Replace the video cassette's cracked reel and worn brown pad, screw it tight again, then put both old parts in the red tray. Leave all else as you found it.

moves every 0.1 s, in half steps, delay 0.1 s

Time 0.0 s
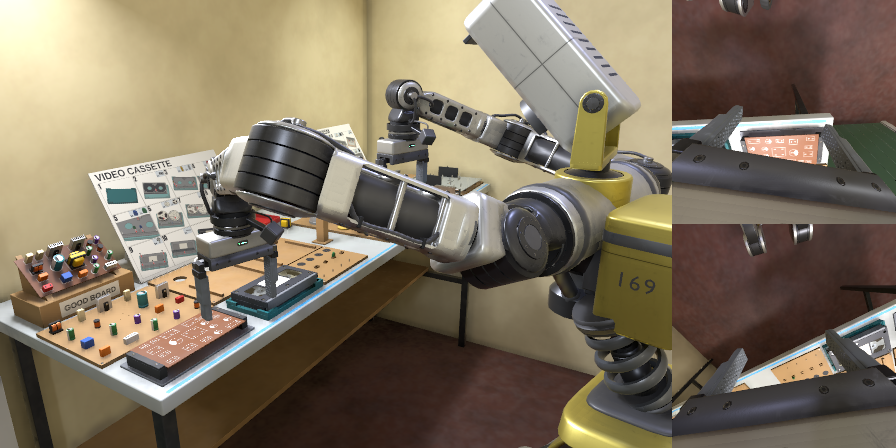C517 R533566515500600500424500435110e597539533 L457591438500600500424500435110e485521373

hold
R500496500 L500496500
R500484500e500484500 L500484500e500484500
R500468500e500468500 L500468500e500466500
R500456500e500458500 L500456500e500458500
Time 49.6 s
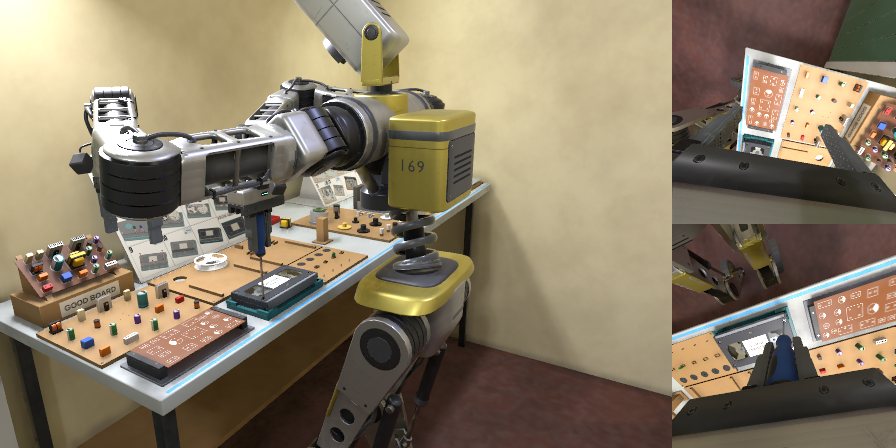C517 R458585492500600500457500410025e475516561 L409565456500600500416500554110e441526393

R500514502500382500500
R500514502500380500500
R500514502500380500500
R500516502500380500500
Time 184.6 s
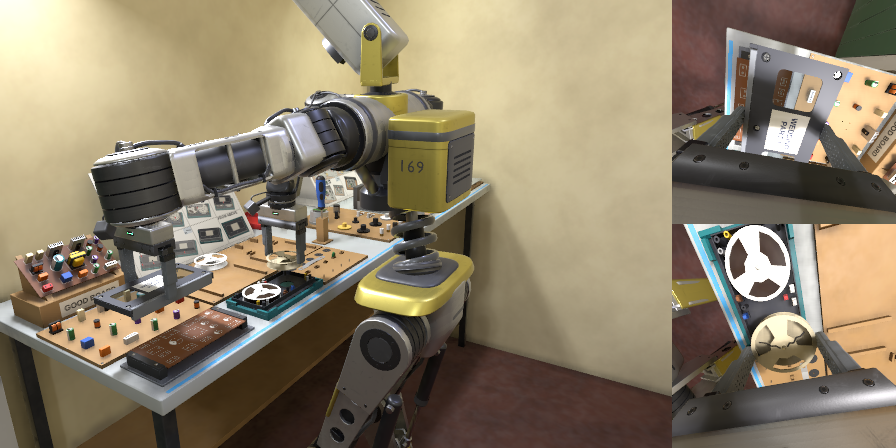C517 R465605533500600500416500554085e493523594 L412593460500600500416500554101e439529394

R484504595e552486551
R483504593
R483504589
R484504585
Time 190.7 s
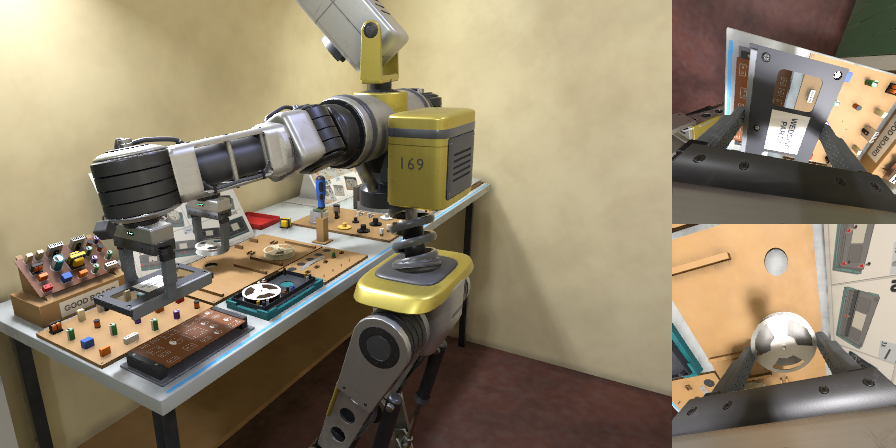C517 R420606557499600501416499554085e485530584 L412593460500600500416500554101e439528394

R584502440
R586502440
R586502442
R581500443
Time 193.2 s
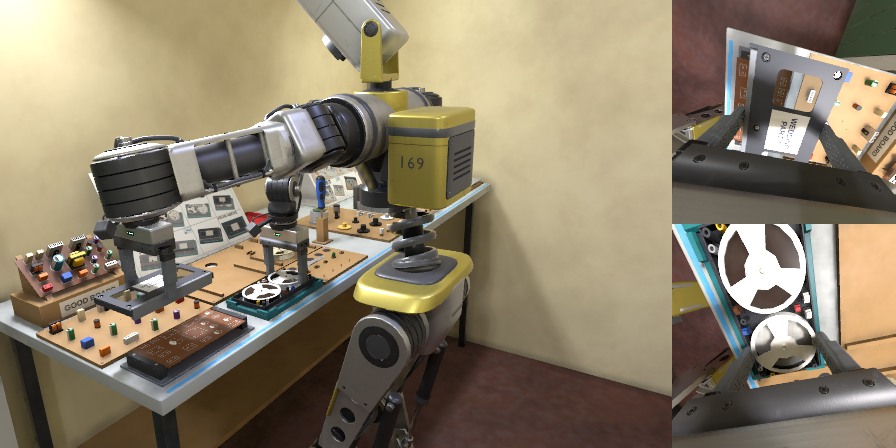C517 R467616525500600500416500554085e486529586 L412593460500600500416500554101e439528394

R500500500500502500500
R500502500
hold
R500502500
R502502500
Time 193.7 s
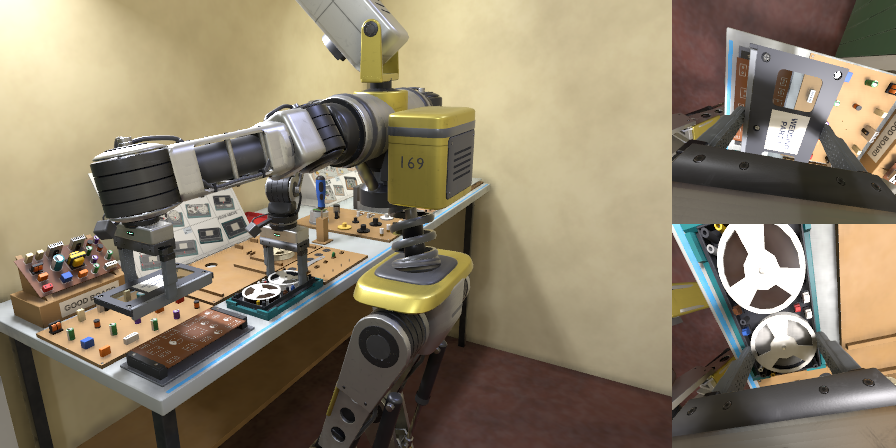C517 R467616525500600500416500555085e486529586 L412593460500600500416500554101e439528394

R502504500
hold
R502502500
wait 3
R500502500500500500514
R500502500500500500511
hold
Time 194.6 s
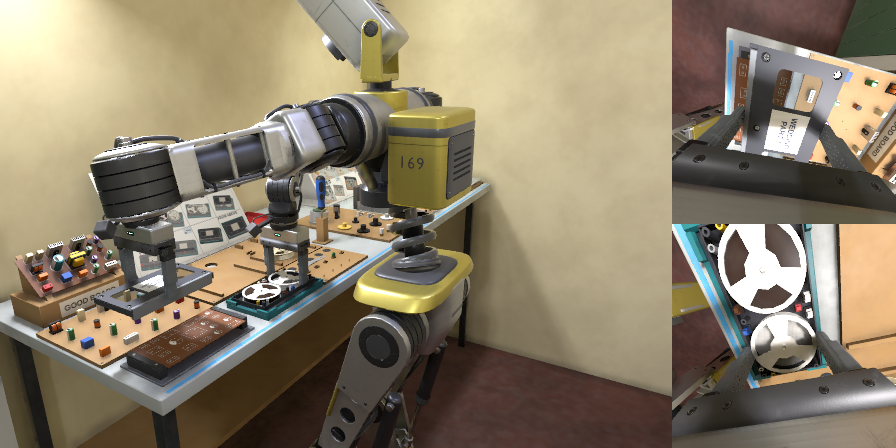C517 R467617525500600500417500555096e486530586 L412593460500600500416500554101e439528394

hold
R500492500
R500476500
R498462498
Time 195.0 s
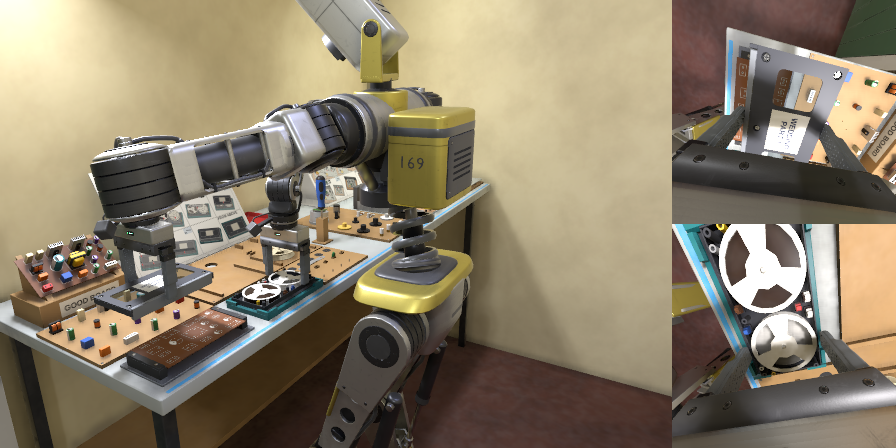C517 R467614525500600500416500555096e486528587 L412593460500600500416500554101e439528394

R495454491
R481458474500500500503
R466474448
R458486434
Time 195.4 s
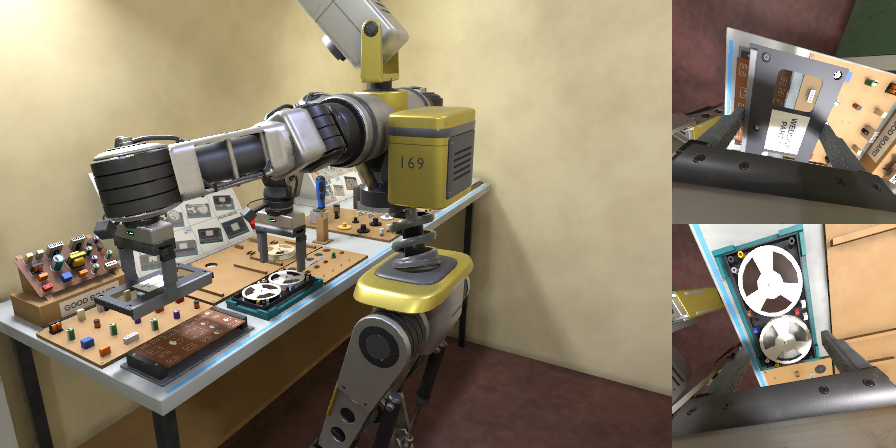C517 R463606519500600500416500555099e483525582 L412593461500600500416500554101e439528394

R460490435
R466492448500500500503
R476496463
R487496478
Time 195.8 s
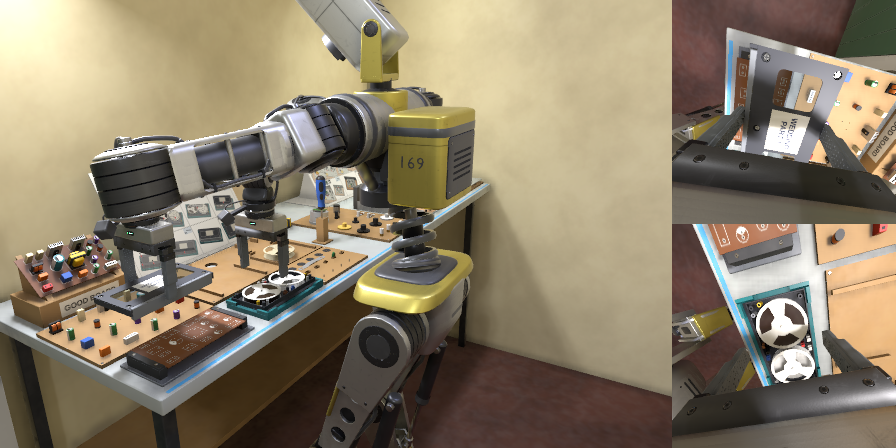C517 R455604507500600500416500555102e478526571 L412593460500600500416500554101e439528394

R495498491
hold
hold
R502518502
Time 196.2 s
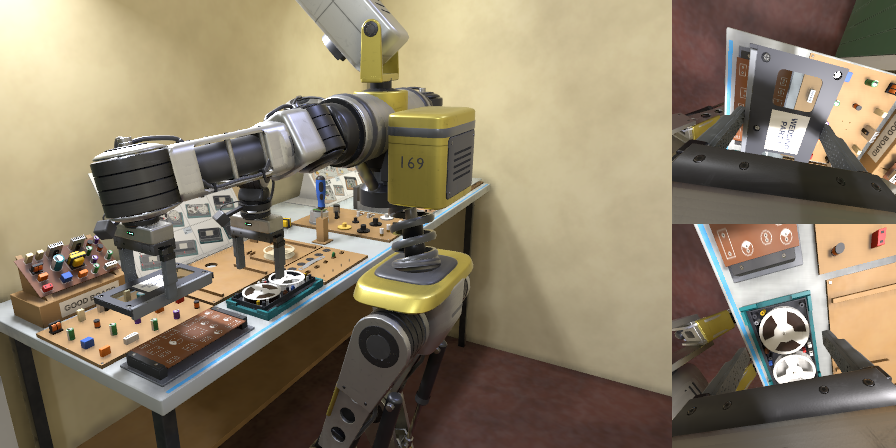C517 R455604506500600500416500555102e478526570 L412593461500600500416500554101e439528394

R502536502
R500542500
R498542500
R498536500
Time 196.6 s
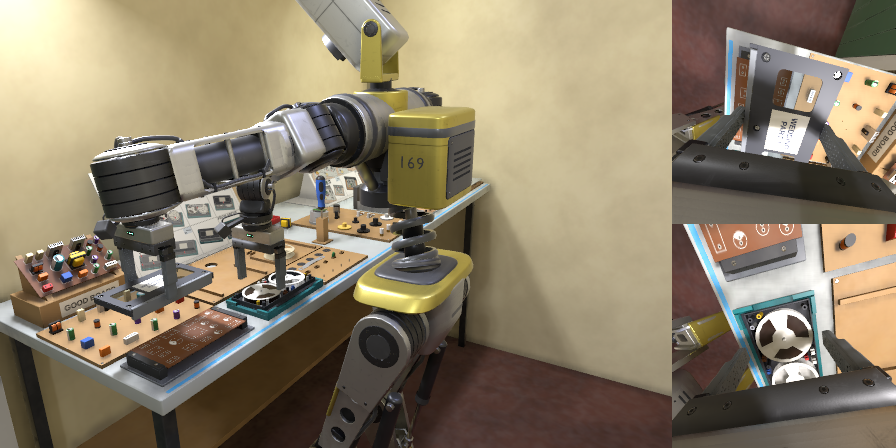C517 R455613506500600500416500555102e477531569 L412593460500600500416500554101e439528394

R500528498
R500514498
hold
hold
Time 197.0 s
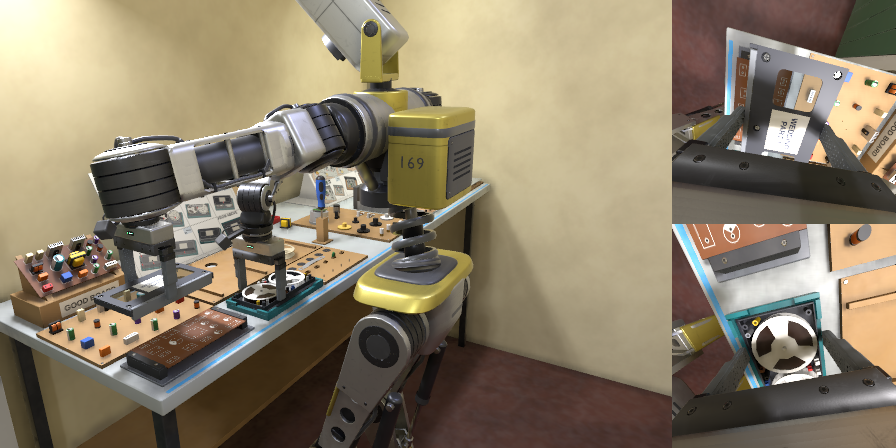C517 R455616505500600500416500555102e477533568 L412593460500600500416500554101e439528394

R500500500500498500478
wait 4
R500500500500500500494
hold
hold
R500484500
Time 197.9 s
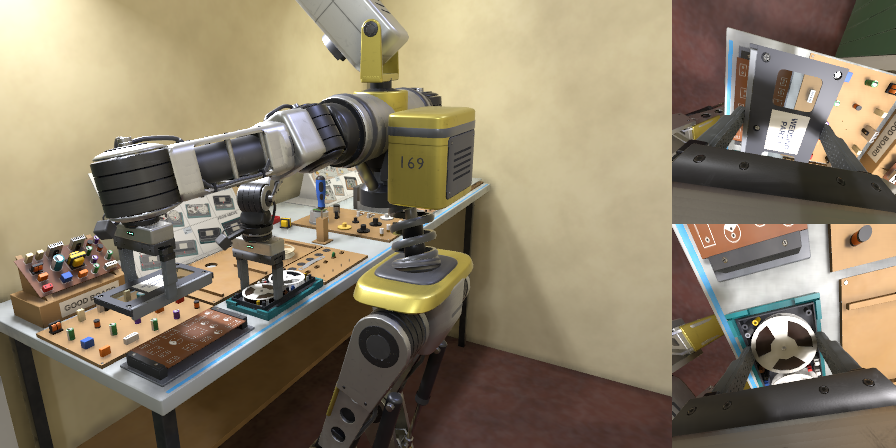C517 R455616506500600500416500554085e477533568 L412593460500600500416500554101e439528394

R500468500
R500452502
R495444507
R479462528
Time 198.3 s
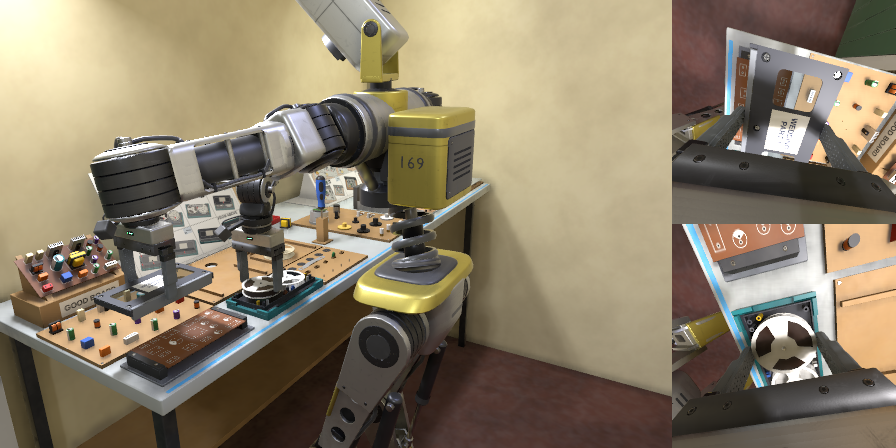C517 R454608506500600500416500554085e478528570 L412593460500600500416500554101e439528394

R460486548
R450498560
R446504566
R443506568
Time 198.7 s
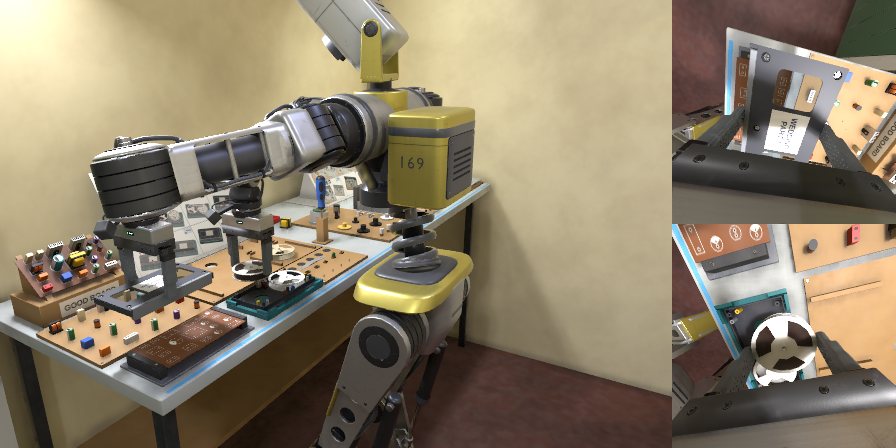C517 R445605517500600500416500554085e480527576 L412593461500600500416500554101e439528394

R443508568
R446512566
R451516558
R465518540
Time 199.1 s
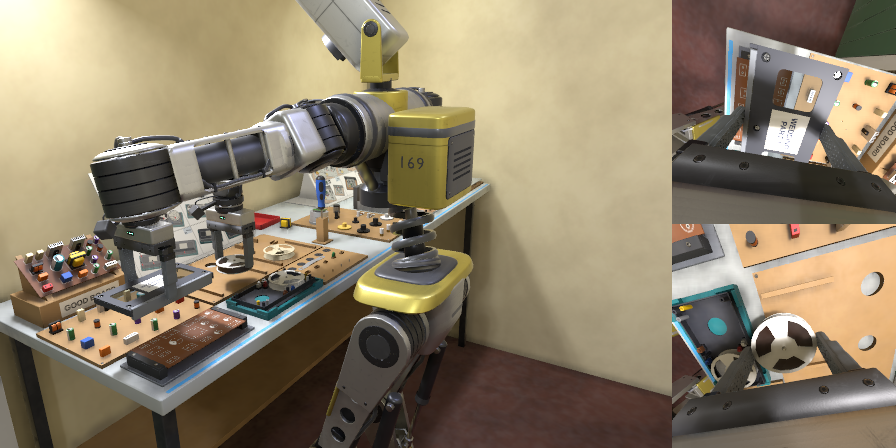C517 R435607530500600500416501554085e482529579 L412593460500600500416500554101e439528394

R481522522
R493530509
R498536502
R500530498
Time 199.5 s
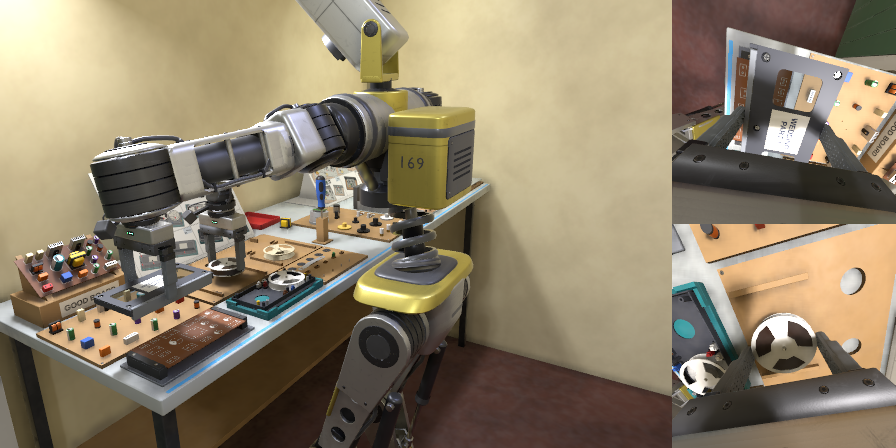C517 R429614536500600500416500554085e482534578 L412593460500600500416500554101e439528394

R500520498
R500510498
R500504500500500500514
R500500502500500500513
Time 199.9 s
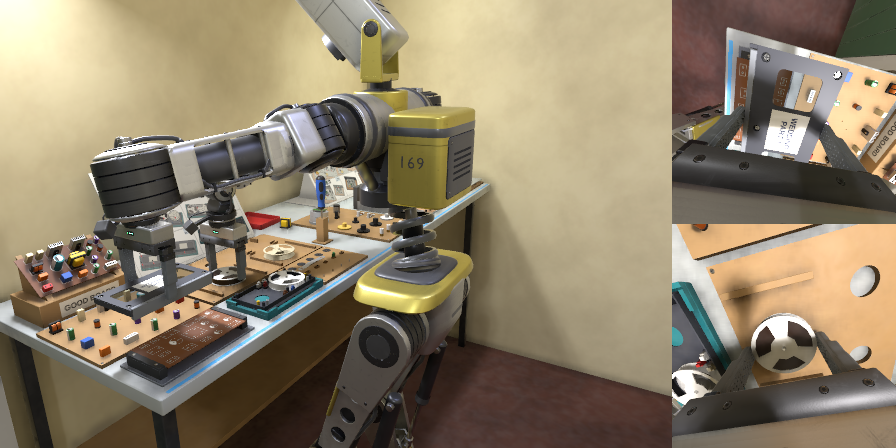C517 R429617536500600500416500554085e482536577 L412593460500600500416500554101e439528394

hold
R500500500
hold
hold
R500484500
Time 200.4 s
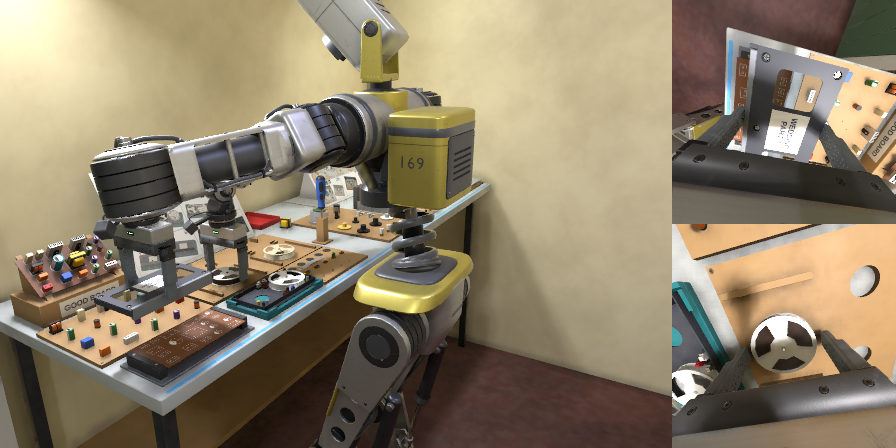C517 R429618536500600500416500554098e482536577 L412593460500600500416500554101e439528394

R502466498500500500495
R509456493
R520458484500500500482
R541472465e503472508
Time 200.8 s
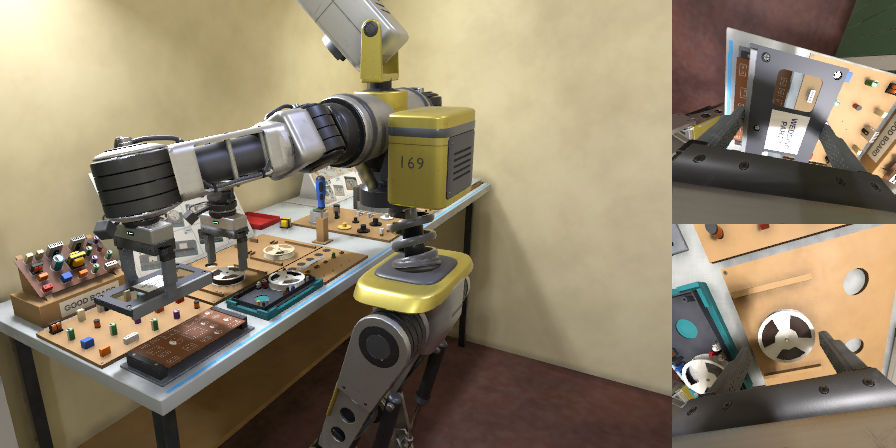C517 R432609534500600500416500554076e482530580 L412593461500600500416500554101e439528394

R563490447500502500482e500480502 Le500502500
R578502439e497488496
R582504437500500500481
R582504437
